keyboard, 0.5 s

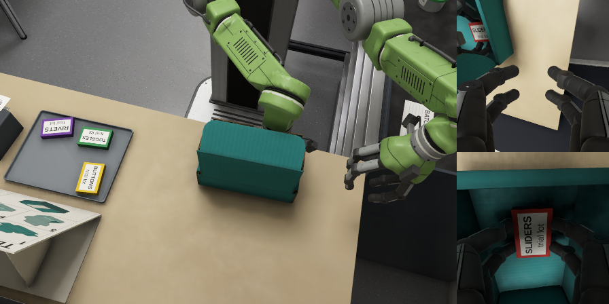R 106 817 389, -3 100 -9, -21 -10 -97, 44, tips 19 -30 146, 18 30 146, -18 30 146, -18 -30 146. L 279 692 298, -37 93 -5, 88 33 -33, 36, tips 19 26 146, 18 -26 147, -18 -27 147, -18 26 147. Base. Camera 841, 2 88 47, 100 -2 0

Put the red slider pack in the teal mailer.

R> f5 w1 x15 thumb 0 -12 5 index 0 16 8 middle 0 15 8 ring 0 -15 7 L> x1
